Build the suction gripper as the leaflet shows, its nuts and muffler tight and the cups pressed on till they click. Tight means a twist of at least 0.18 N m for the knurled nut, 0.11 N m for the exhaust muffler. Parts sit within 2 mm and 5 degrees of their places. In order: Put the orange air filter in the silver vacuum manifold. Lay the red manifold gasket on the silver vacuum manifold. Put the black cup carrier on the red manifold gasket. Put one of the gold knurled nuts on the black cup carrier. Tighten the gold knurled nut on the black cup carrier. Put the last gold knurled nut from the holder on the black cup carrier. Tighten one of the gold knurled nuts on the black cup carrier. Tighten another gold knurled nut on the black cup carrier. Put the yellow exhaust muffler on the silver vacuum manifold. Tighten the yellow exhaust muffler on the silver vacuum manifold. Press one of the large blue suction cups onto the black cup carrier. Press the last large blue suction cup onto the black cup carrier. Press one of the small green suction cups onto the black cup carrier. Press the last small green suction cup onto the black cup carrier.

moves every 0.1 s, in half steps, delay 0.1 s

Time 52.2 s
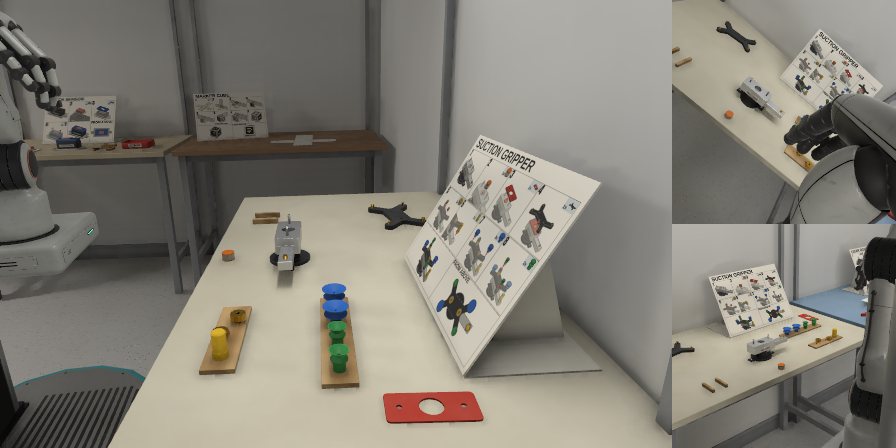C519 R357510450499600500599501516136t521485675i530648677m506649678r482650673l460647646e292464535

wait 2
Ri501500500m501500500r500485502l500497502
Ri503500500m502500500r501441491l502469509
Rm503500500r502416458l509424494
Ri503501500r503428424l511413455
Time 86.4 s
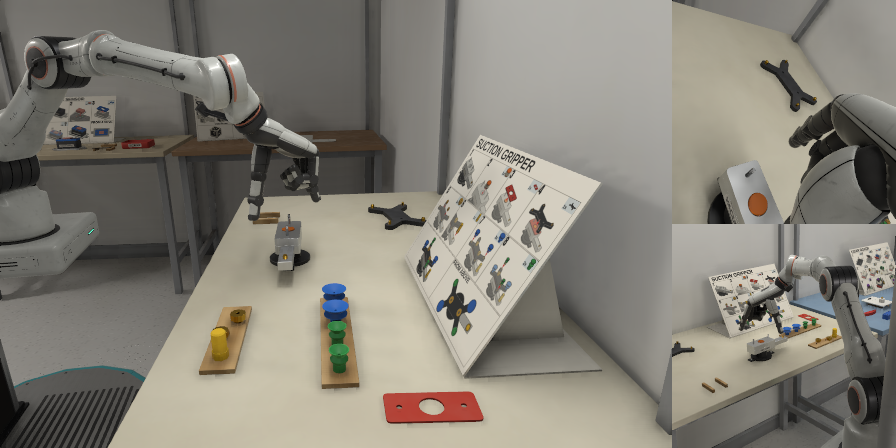C519 R469569491501600501573498569099t522485675i522648676m509562606r486557594l470555585e354494505

R447496498
R440496498
R448498499
R471500500
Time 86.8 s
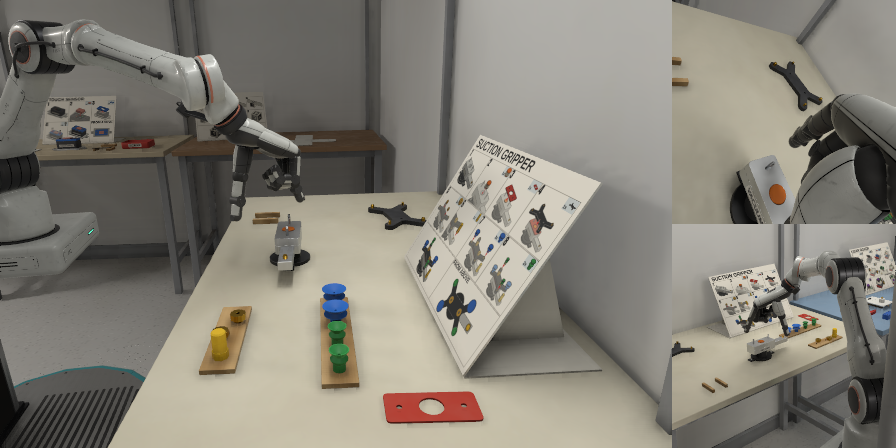C519 R458569491502600501573498568099t522485675i522648676m509562605r486557594l470555585e344485508

hold
hold
hold
hold
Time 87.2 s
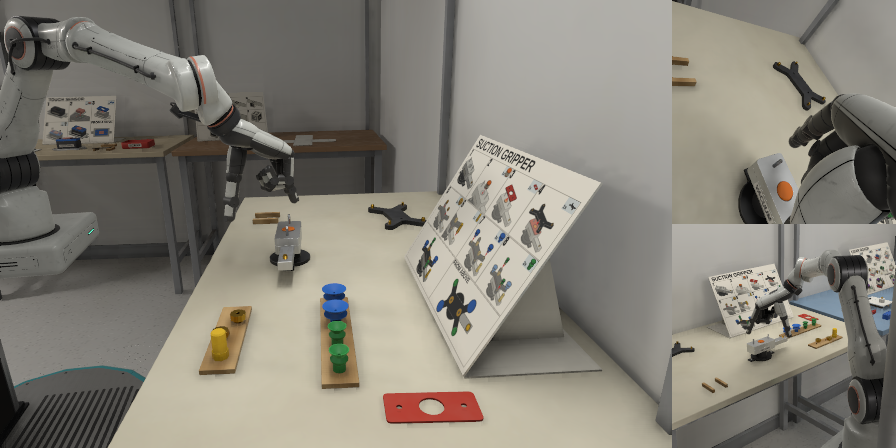C519 R457569491502600501573498568099t522485675i522648676m509562605r486557594l470555585e344485508

B502498499
B509493498
B517486496
B526479494
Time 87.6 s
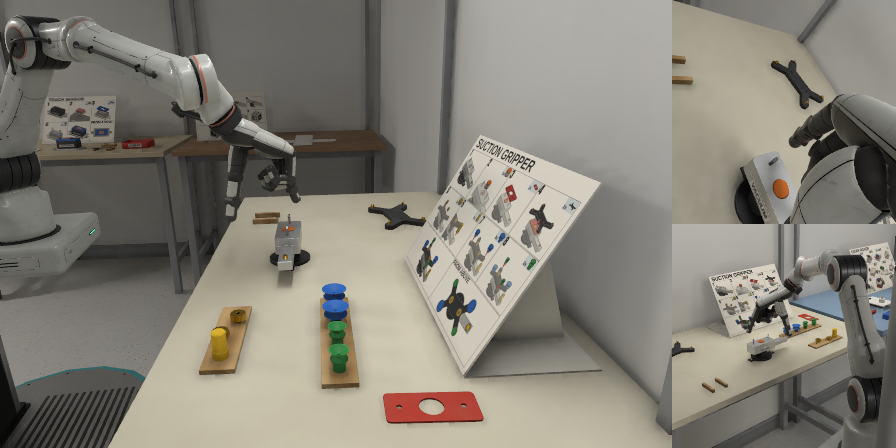C519 R459568489502600501573498568099t522485675i522648676m509562605r486557594l470555585e346485506

R499500498 B533473492
B539468490
B544463489
B547461489
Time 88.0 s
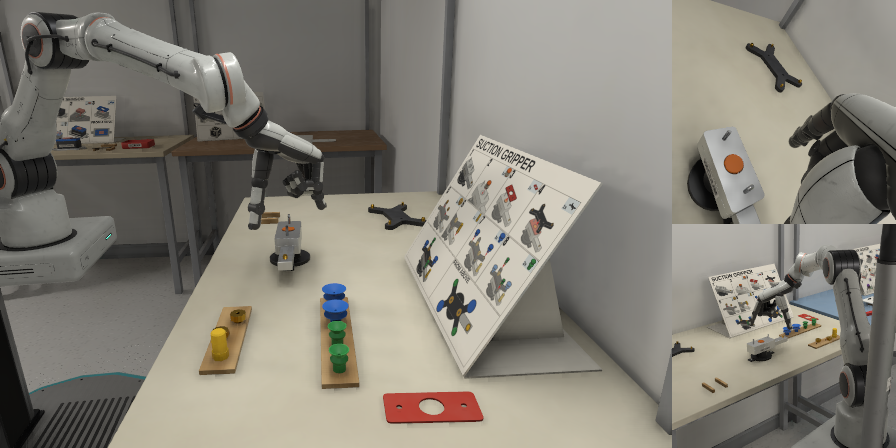C519 R475569474502600501575498566099t522485675i522648676m509562605r486557594l470555585e360485496

B549459488
B550458487
B549458488
B548460488
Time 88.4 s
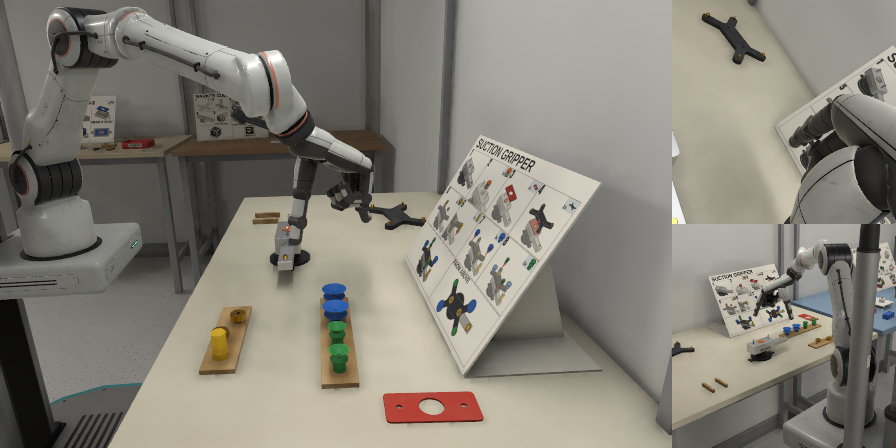C519 R500569449502600501578498563099t522485675i522648676m509562605r486557594l470555585e389485474

B545463489
B540467490
B534472491
B527478493
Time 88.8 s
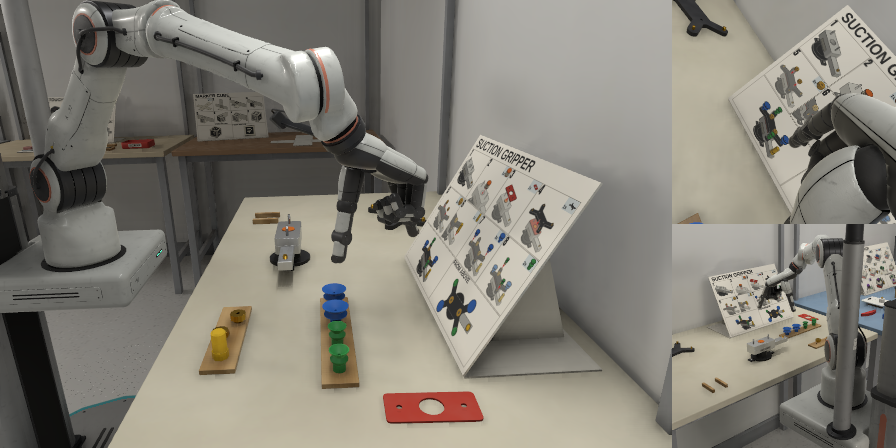C519 R516569432501600501579498561099t522485675i522648676m509562605r486557594l470555585e403485461

B519484496
B510492498
hold
hold
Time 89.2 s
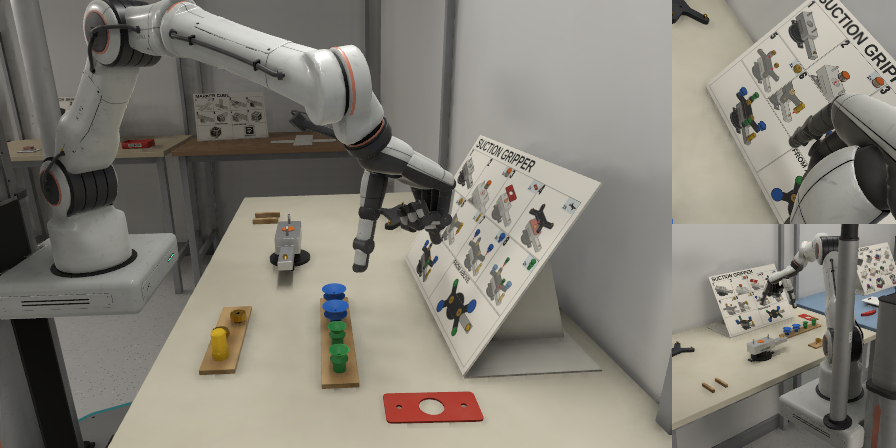C519 R522569424501600501580498560099t522485675i522648676m509562605r486557594l470555585e412485454

hold
hold
hold
R492504481500524500500t500504501i500495501
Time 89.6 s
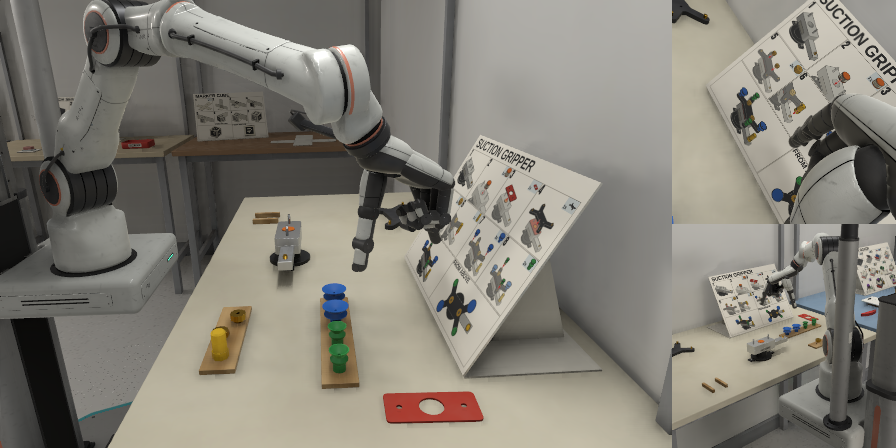C519 R522569424502600501580498560099t522485675i522648676m509562605r486557594l470555585e412485454

R486512459500548500500t500507501i500491502
R480516443500564500500t500509501i500490501
R480518439498572501500t500509501i500492501
R481516440497568499500i500494500
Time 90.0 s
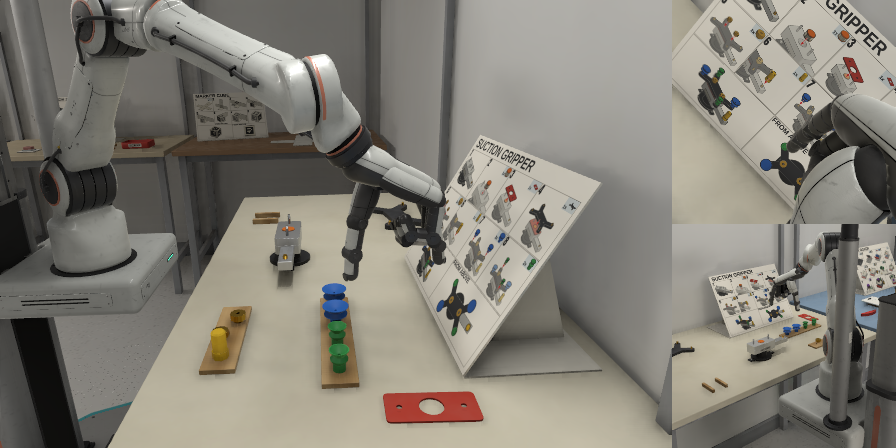C519 R519573413500600501598500519084t522494677i522637678m509562605r486557594l470555585e405479457

R484514448496562498500t500507500i500494500
R487514453497556499500t500510500
R490512458497548499500t500510500i500495500
R494510463496544501500t499503500i499494500
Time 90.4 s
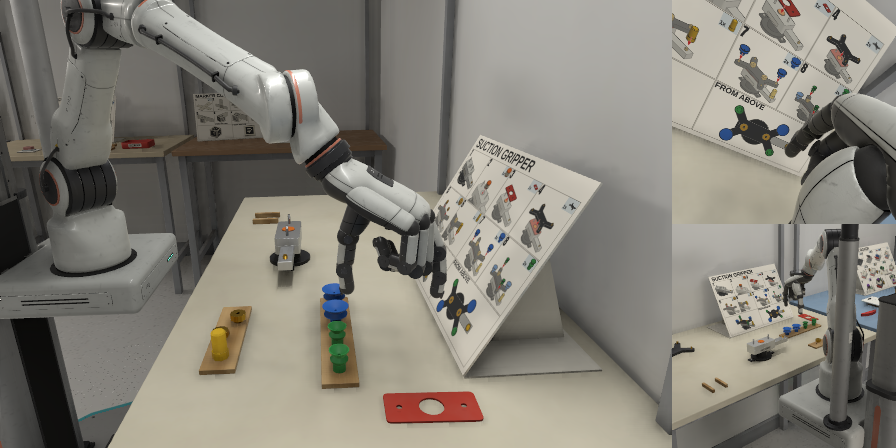C519 R517576403501600502598500481072t522503677i522631678m509562605r486557594l470555585e402477458

R496508466496540501500t500503500i500494500
R498508470496538501500t500503500i500495500
R498508470496536501500t500505500i500495500
R502508472497534502500t500503500i500495500
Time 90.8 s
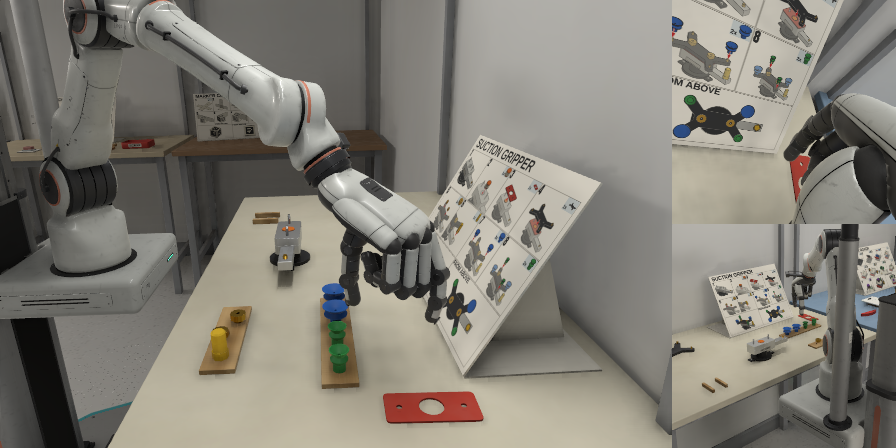C519 R516579396500600501588500452064t522508677i521624678m509562605r486557594l470555585e403477459

R504508471498536501500t500505500i500495500
R504510468497540499500t500508500i500495500
R507510464497542499500t500505500i500495500
R512514458498548501500t500507499i500495500
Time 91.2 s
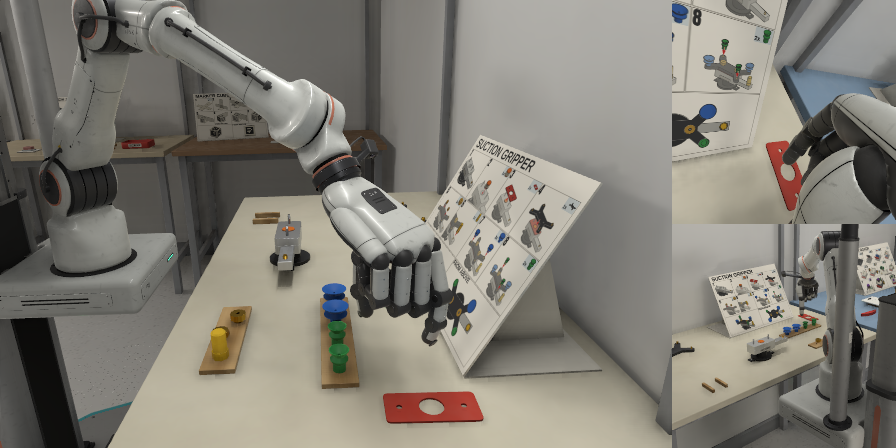C519 R518581388501600501571500429054t522515677i521618678m509562605r486557594l470555585e406479459

R515516451497556502500i500493494
R516518443497566502500t500507494i500491488
R520520438498572501500t500509487i500494490
R519518443498564501500t501509483i501496491
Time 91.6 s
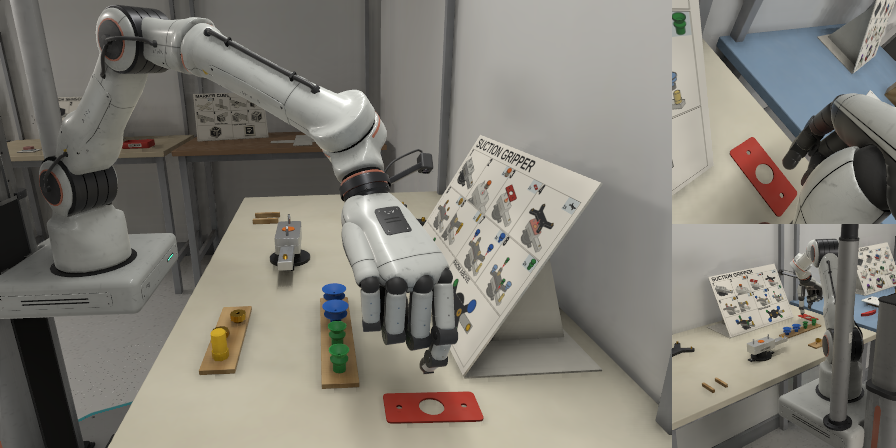C519 R521585377500600502533502406041t522523674i521607669m509562605r486557594l470555585e416488455

R514514456497550502500t500503491i502496491
R506506477497530502500t501503492i501497494
R501502494t501503495i501498494
Rt500501497i500500498
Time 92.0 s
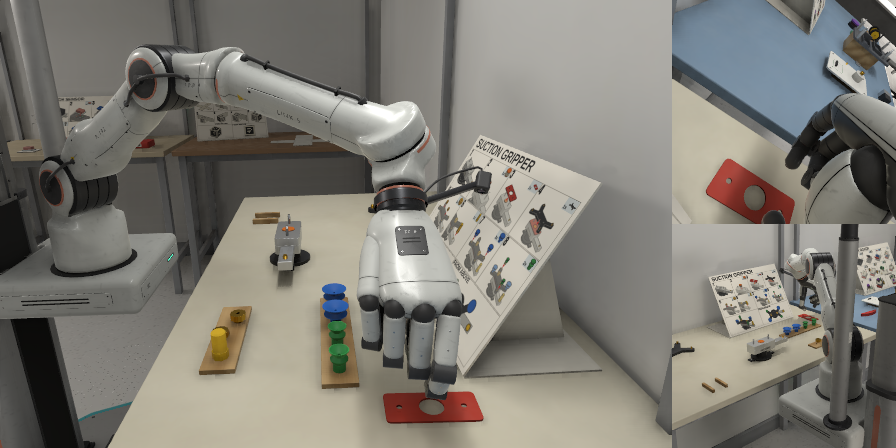C519 R524588369500600502502502400031t523530659i523603660m509562605r486557594l470555585e428502450

Rt500500499
R500502500
R503520501
R507540503
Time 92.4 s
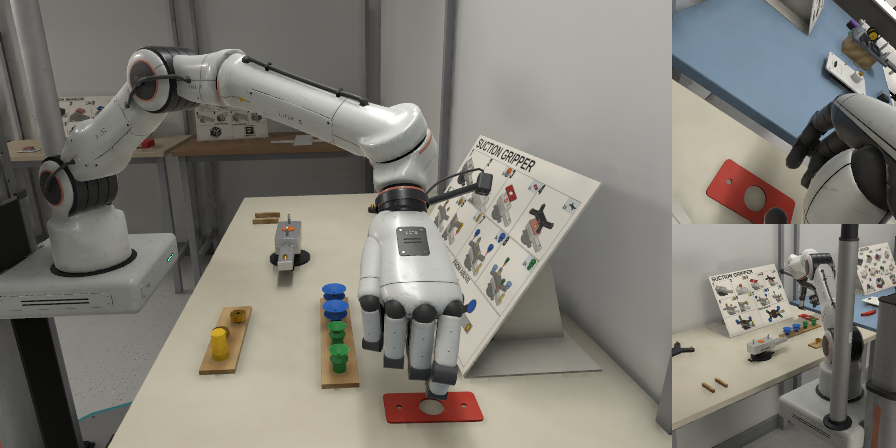C519 R524590368499600501502501400030t523531657i523602658m509562605r486557594l470555585e429504450

R508550502
R508548502
R504538502499500498500
R499524503
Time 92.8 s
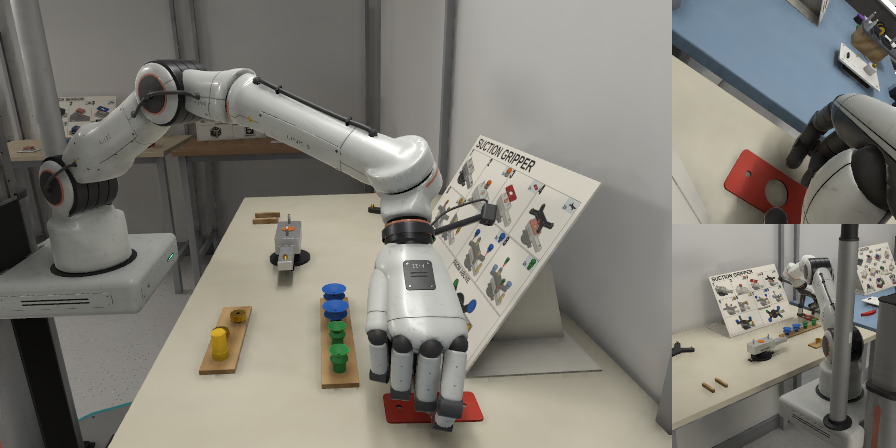C519 R526600369499600501502501400030t523531657i523602658m509562605r486557594l470555585e431508449

R498510501
hold
Ri500500501
Rt501505498i501495499
R497506502
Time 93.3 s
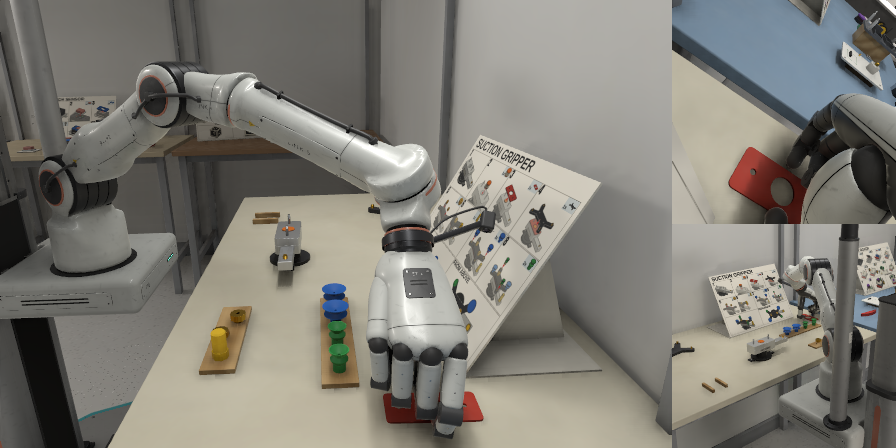C519 R526601368500600500502500400030t523531656i523602657m509562605r486557594l470555585e432509449

hold
Rt499498501i500499500
Rt499501501i500497500m500500498r500501498l500500498
Rt499502500i500496499m500499495r500500496l501500496
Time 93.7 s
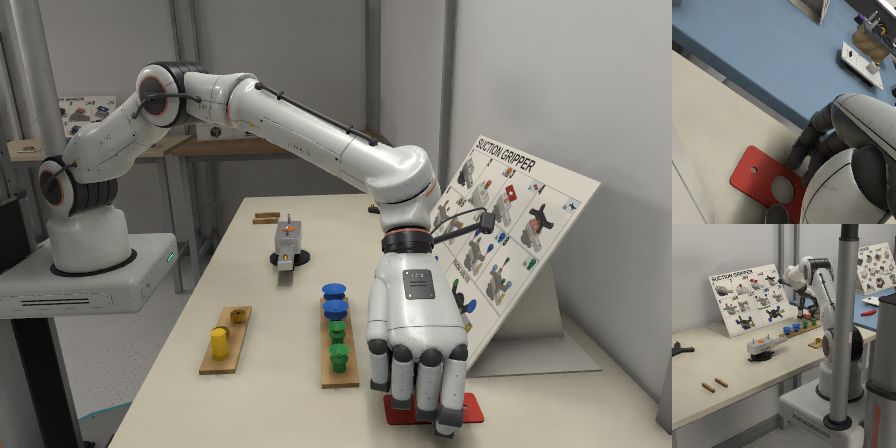C519 R526601368500600500502500400026t524533655i524599656m509562605r486557594l470555585e432509449

Rt500504499i500495499r500500496
Rt501506497i501493498m500500495r500500496l501501496
R497498502t501509497i501490497m500500495r500500496l501501496
R498494504t501510497r500500496
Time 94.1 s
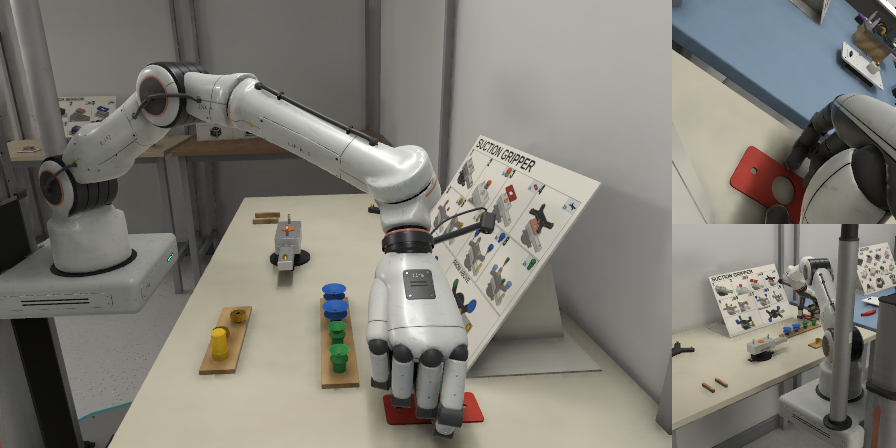C519 R526601368500600500502500400026t523533655i524599656m509561599r486557589l470556580e432509449

R498488504m500500496r499501496l500501497
R497480502m500500496r499501496l500501497
R497476499
R488468511500504500500i502490497m500500496r500501496l500501497
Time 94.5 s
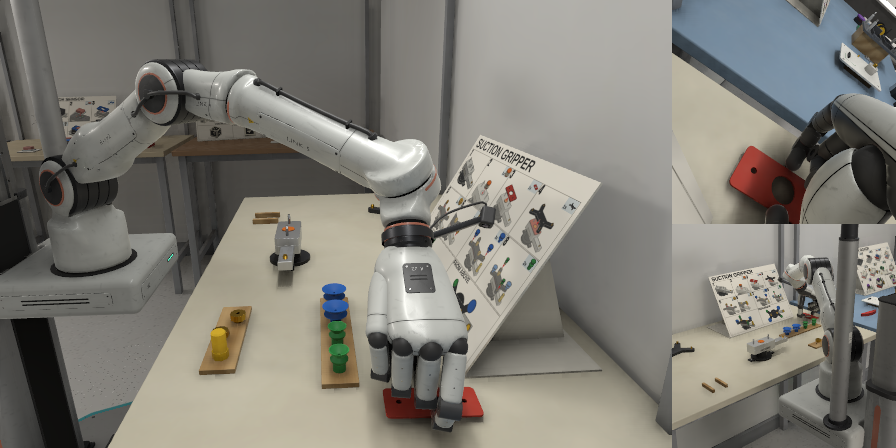C519 R526599369500600501502501400026t524533655i524599656m509561594r486558584l470557576e431508449

R473454528500512500500
R453446552500520500500m500501497r500502498l500501498
R434454573501530502500
R424464591501536502500m500502498r499502499l500501499
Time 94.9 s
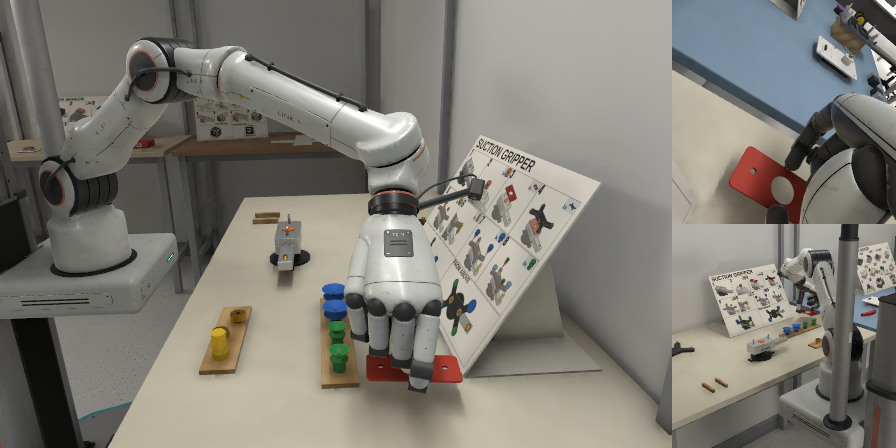C519 R517589378501600501488501401026t524533655i524598657m509562590r486559581l469559573e425496456

R424474601499540503500
R431480608501542504500
R444484612503540505500
R452482616503540505500
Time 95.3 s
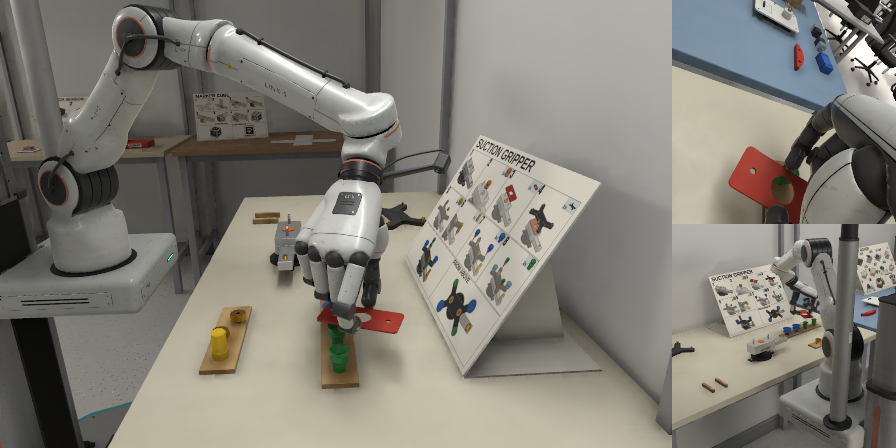C519 R504584398502600500462501408027t524533655i524598657m509564589r485560580l469559572e419487464

R454482617502540503500
R455482618502540503500
R455484618503542505500
R455484618505542504500
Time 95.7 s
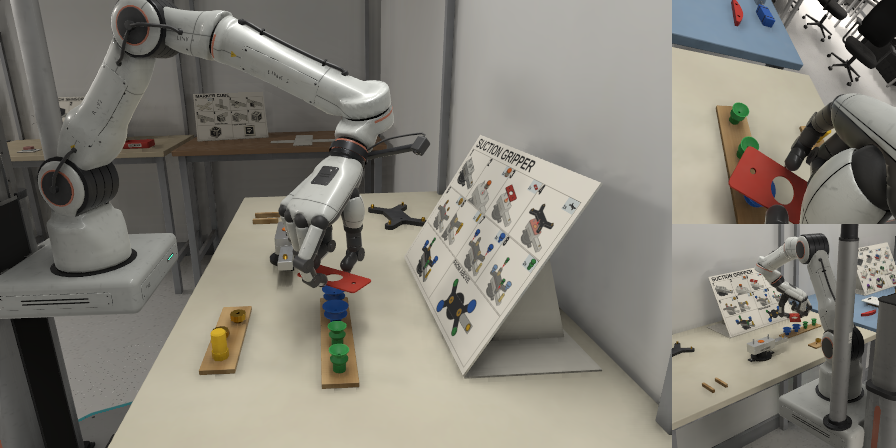C519 R494581424502600499436501423027t524533655i524598657m509564589r485560580l469559572e415481473

R457484617505540504500
R455482618504540502500
R455484618504542502500
R456486616502542503500
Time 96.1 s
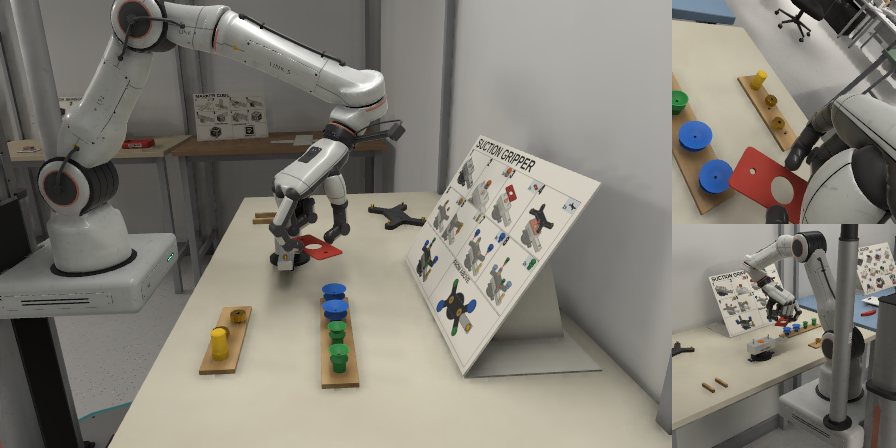C519 R485577449502600499416502446027t524533655i524598657m509564589r485560580l469559572e412478480

R454490617505542504500
R454494617505540504500
R454494617504540502500
R458498604504536502500
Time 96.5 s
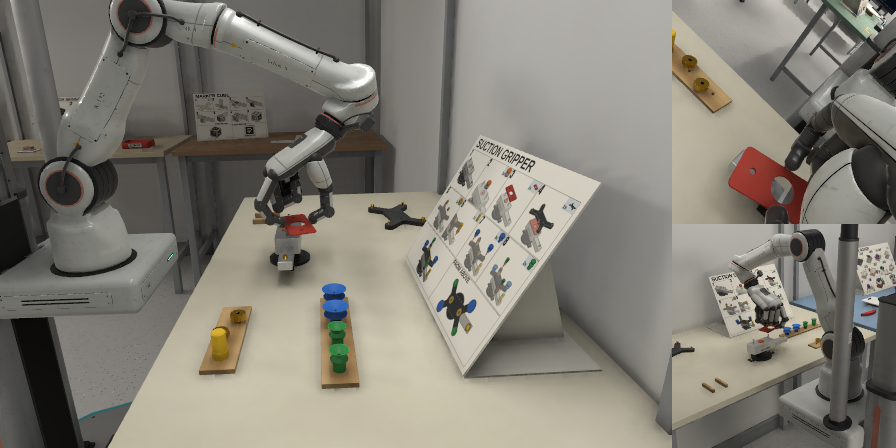C519 R475575475501600499403501475027t524533655i524598657m509564589r485560580l469559572e409476486

R465500587504530502500
R477500558504522502500
R488498525
hold
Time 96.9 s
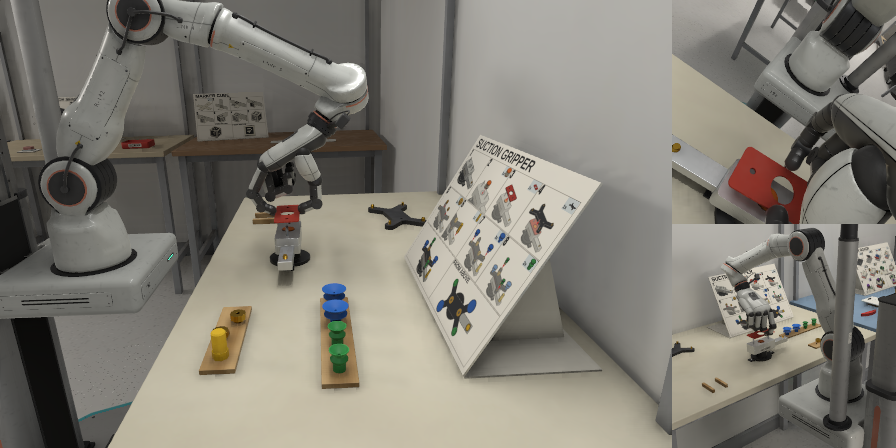C519 R469575491501600499400501494027t524533655i524598657m509564589r485560580l469559572e406475489

hold
R499500498
R499500498502500499500
R499500498
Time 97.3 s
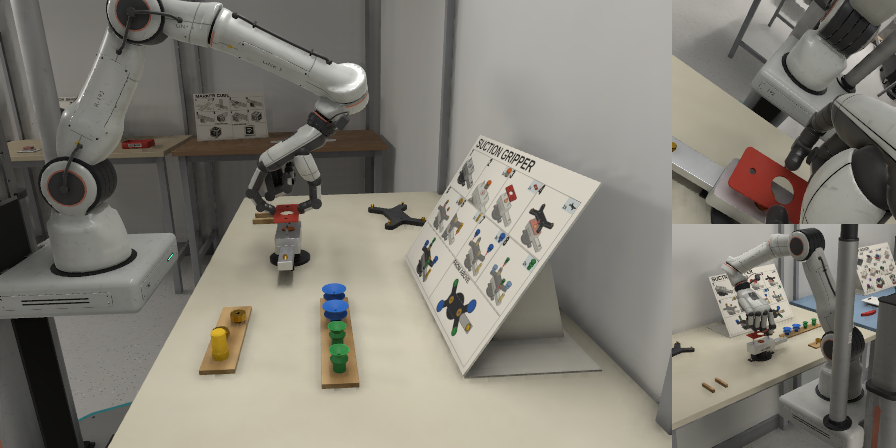C519 R469575491500600500400500494027t524533655i524598657m509564589r485560580l469559572e406475489

R501508497497502502500
R501518497494502502500
R501520497496500501500
R499512498
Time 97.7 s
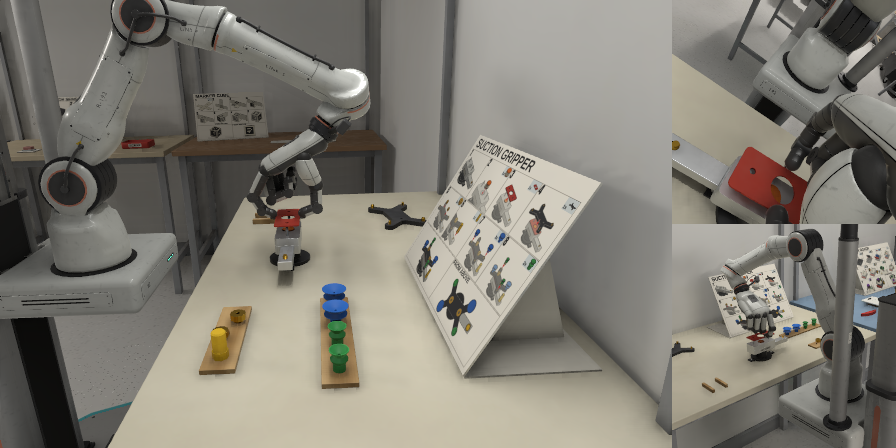C519 R469578491500600497400499495027t524533655i524598657m509564589r485560580l469559572e407476490

R499506498
hold
hold
hold
R497506499
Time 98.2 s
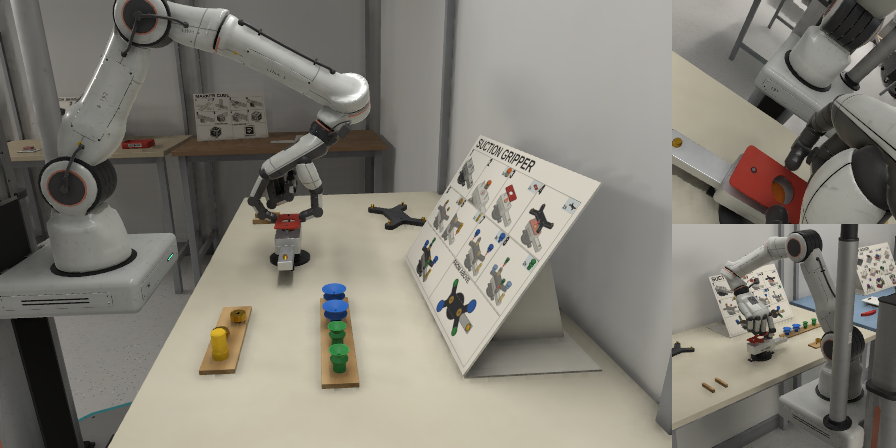C519 R469579491500600497400499495027t524533655i524598657m509564589r485560580l469559572e408476490

R497516499
R497520499
R497518499t501507498i501492497r500501499
R497508499t500503499i500497499
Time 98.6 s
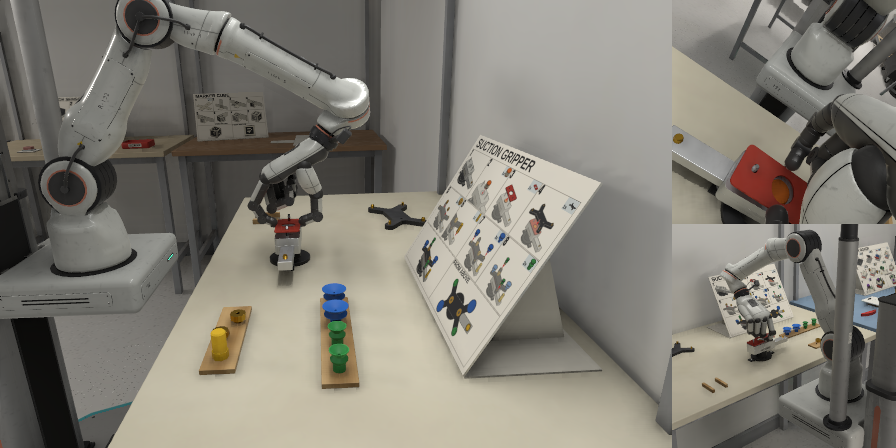C519 R469583490499600497400499495027t524533655i524598657m509564589r485560580l469559572e409477490

Rt500499500i500501500r500499500
Ri500502500r500499501
Rt500498500i500503500
Rt499497501i499503501
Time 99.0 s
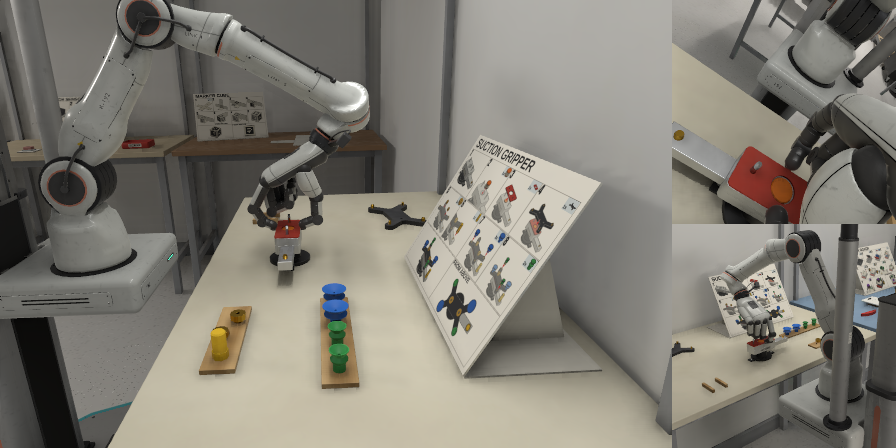C519 R469584491500600497400499495028t524532655i524600657m509564589r486560580l469559572e410477490

Rt499497502i499502502m500499505r500499503l501498503
Rt499499501m500499508r500496505l500498505
Rm500499508r500498508l501496506
Rt500501500m500500509l501498507
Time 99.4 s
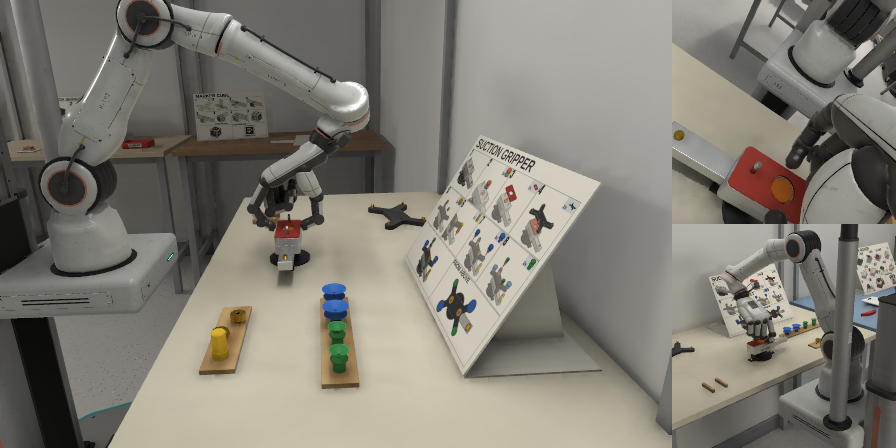C519 R469584491500600497400499495032t523530656i523602658m509562595r486557584l469557576e410477490

Rm500500508r500500504l501500505
Rm500500507r500500503l501500505
Rr500500503
Rr500500503
